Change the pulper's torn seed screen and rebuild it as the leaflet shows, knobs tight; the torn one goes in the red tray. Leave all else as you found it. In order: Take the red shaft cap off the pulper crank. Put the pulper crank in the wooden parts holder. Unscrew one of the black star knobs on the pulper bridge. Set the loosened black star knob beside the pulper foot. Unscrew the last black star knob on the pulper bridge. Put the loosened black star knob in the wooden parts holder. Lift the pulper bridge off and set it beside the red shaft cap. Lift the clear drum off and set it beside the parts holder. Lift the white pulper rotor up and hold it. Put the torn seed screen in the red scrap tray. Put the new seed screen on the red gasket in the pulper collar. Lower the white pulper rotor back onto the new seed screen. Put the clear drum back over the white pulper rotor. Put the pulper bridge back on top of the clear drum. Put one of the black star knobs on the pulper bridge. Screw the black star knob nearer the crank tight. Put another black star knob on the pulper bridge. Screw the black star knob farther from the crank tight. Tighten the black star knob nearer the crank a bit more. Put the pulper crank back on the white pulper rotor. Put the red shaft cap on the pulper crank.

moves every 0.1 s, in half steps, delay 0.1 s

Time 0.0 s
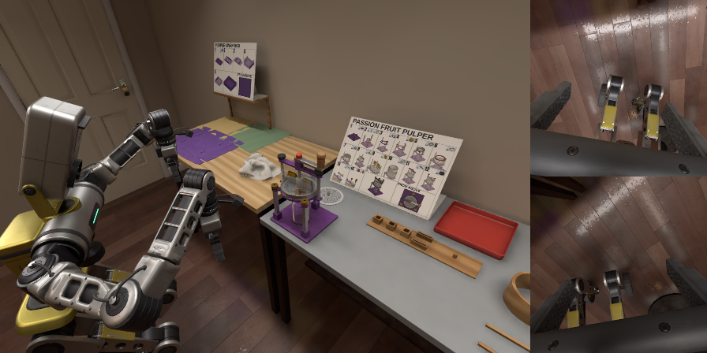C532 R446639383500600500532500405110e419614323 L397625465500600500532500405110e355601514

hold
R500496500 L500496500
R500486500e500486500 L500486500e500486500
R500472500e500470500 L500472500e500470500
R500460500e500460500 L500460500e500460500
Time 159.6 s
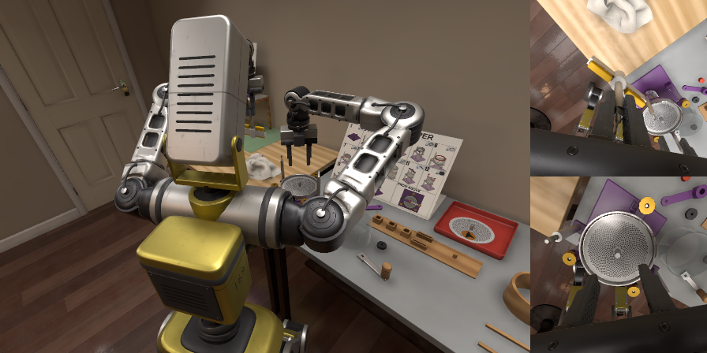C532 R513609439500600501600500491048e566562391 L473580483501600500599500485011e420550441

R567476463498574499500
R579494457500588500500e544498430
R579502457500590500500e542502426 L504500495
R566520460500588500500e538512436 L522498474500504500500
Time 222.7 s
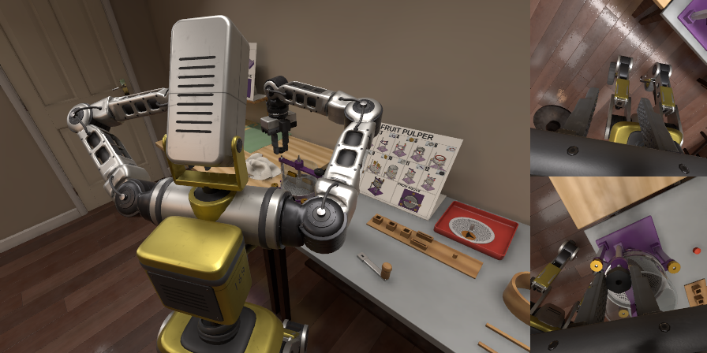C532 R498607455500600500585500552028e549563405 L435597422500600500594500465048e364555428

R501522498
R500520500
R500512500
hold
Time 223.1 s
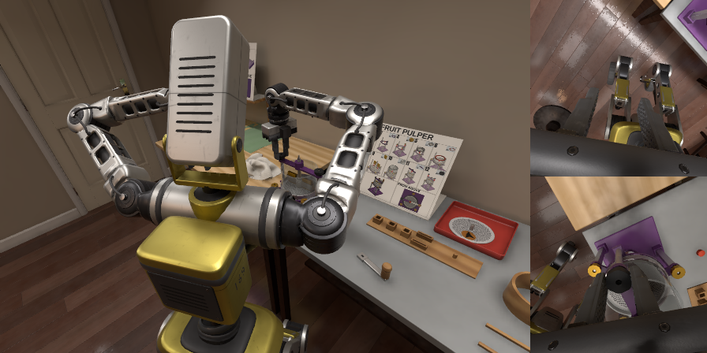C532 R498612455500600500586500552028e550565405 L435597422500600500594500465048e364555428

hold
R501504498498544499500
R501504498498590499500e495484496
R501504498498610499500
R501504498498610499500
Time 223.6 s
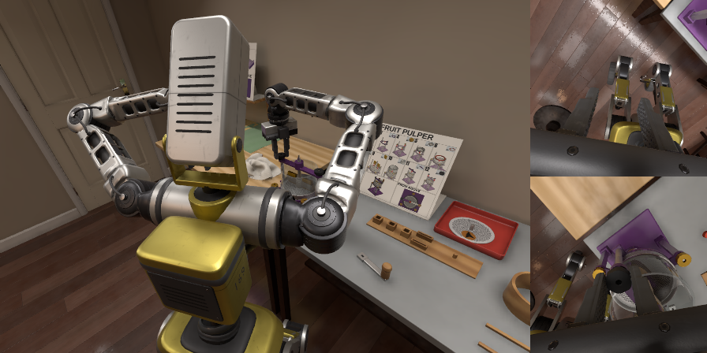C532 R498612455500600500595500532028e549564405 L435597422500600500594500465048e364555428

R501504498500610500500
R501504498500610500500e494480493
R499504497498612499500
R499504497498612499500
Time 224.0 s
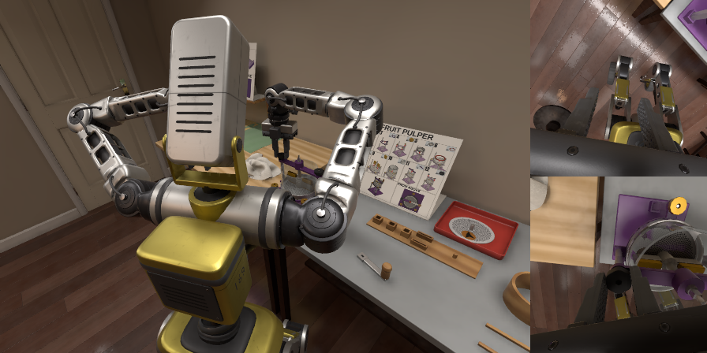C532 R498612455500600500583500445028e548560403 L435597422500600500594500465048e364555428

R499504497499610502500e492480492
R499504497499610502500
R498504499500610500500
R498504499500612500500
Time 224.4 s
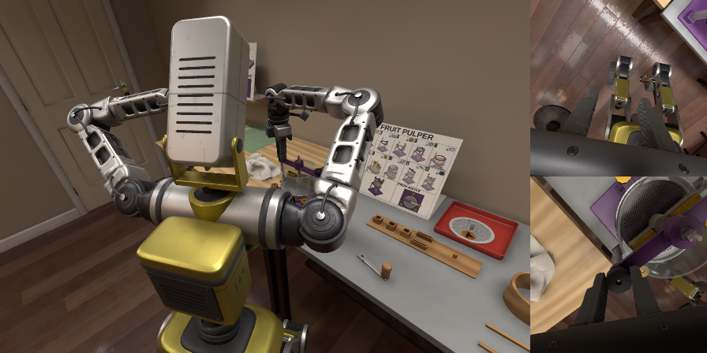C532 R498612455500600500517500401028e547555402 L435597422500600500594500465048e364555428

R498504499499612502500e489476491
R498504499500610500500
R498504499500610500500
R500504500499610502500
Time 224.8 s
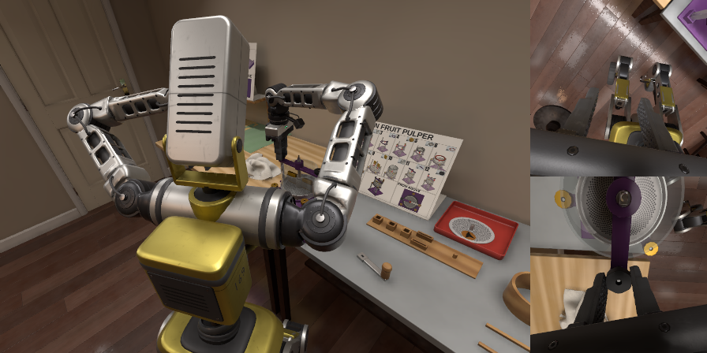C532 R498612455500600500440500420028e544551400 L435597422500600500594500465048e364555428

R500504500500610500500e480474490
R500504500500612500500
R500504500500612500500
R500504500500610500500
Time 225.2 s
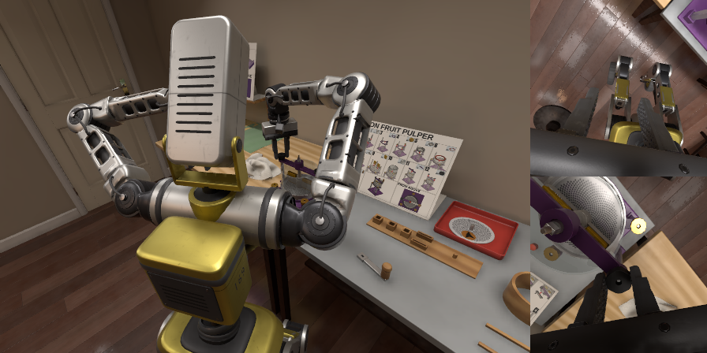C532 R498612455500600500401500489028e541546398 L435597422500600500594500465048e364555428

R500504500500610500500e472474488
R500504500500612500500e478480491
R502504501500612500500e491492496
R502504501500610500500e498498499
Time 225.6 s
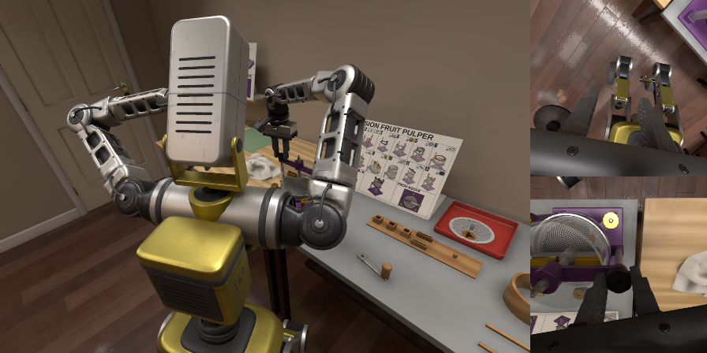C532 R498612455500600500418500557028e536541396 L435597422500600500594500465048e364555428

R502504501500610500500e502502501
R502504501500612500500e498498499
R502504501500612500500e496496498
R502506501500604500500
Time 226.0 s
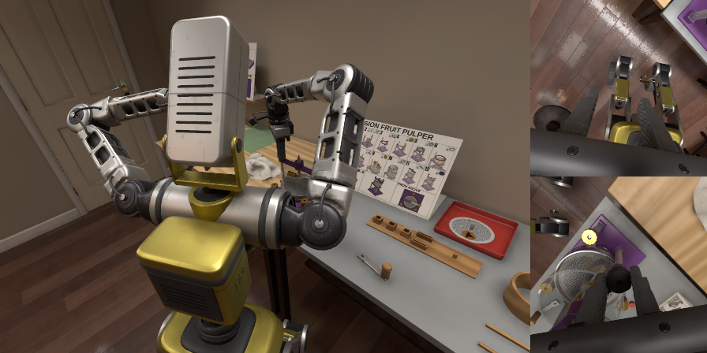C532 R498612455500600500496500600028e536541396 L435597422500600500594500465048e364555428

R503504499500566500500
hold
R503504499500504500500
hold
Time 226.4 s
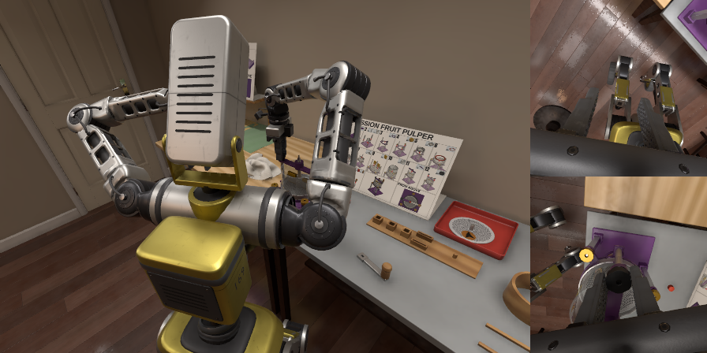C532 R498612455500600500543500590028e534539395 L435597422500600500594500465048e364555428

R501504498500500500514
R501504498500500500509
R500504500
hold
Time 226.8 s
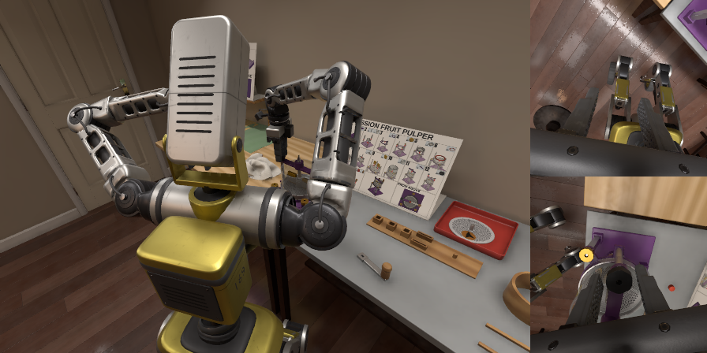C532 R498612455500600500543500590037e534539395 L435597422500600500594500465048e364555428

R500500500500494500500
R500500500500454500500
R500500500500412500500
R500498500500392500500
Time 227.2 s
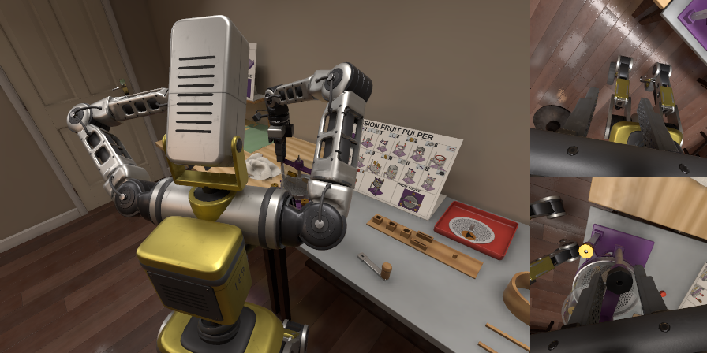C532 R498613455500600500531500595037e535540395 L435597422500600500594500465048e364555428

R500500500500388500500
R500500500500388500500
R500500500500390500500
R500500500500390500500
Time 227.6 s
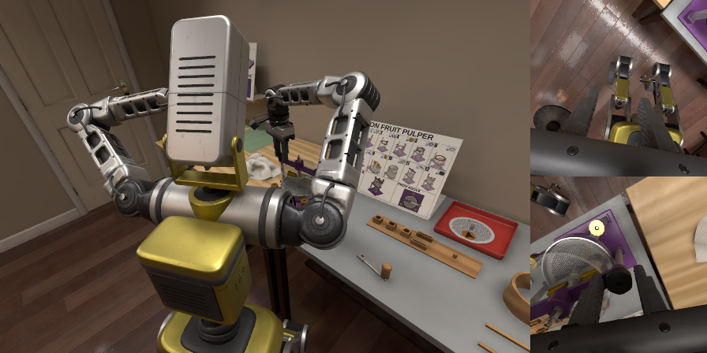C532 R498612455500600500443500582037e541546398 L435597422500600500594500465048e364555428

R500500500500388500500
R500500500500388500500e514520508
R500500500500388500500
R500500500500388500500
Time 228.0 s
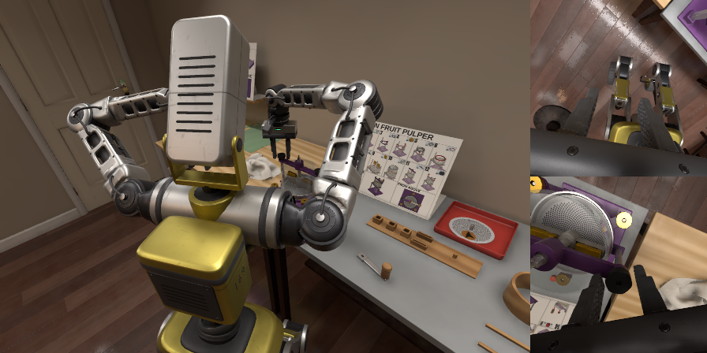C532 R498612455500600500401500513037e545551400 L435597422500600500594500465048e364555428

R500500500500388500500
R500500500500388500500
R500500500500388500500e507518505
R500500500500388500500
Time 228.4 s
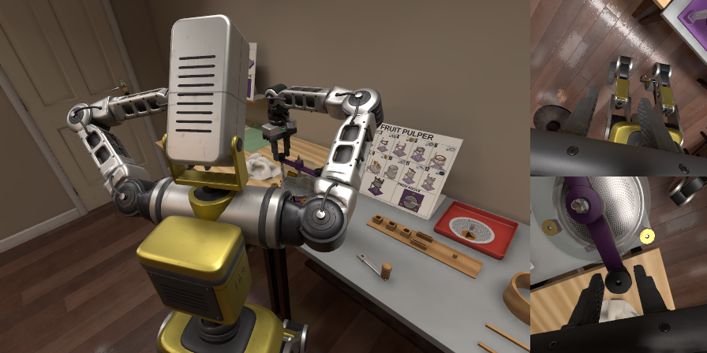C532 R498612455500600500424500435037e547556402 L435597422500600500594500465048e364555428

R500500500500388500500
R500500500500390500500
R500502500500390500500
R500500500500388500500e504514506
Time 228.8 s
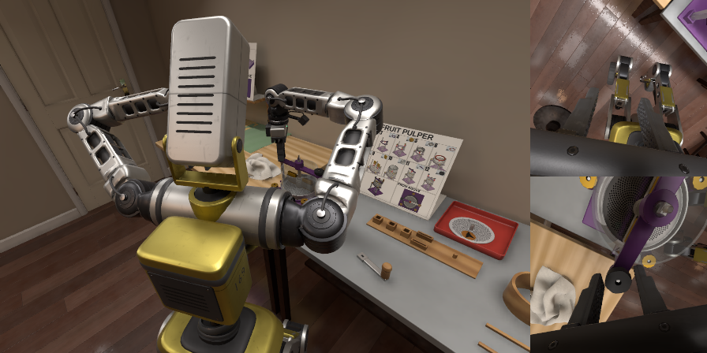C532 R498612455500600500496500400037e549561404 L435597422500600500594500465048e364555428

R500500500500388500500
R500500500500388500500
R500502500498388499500
R500500500500388500500
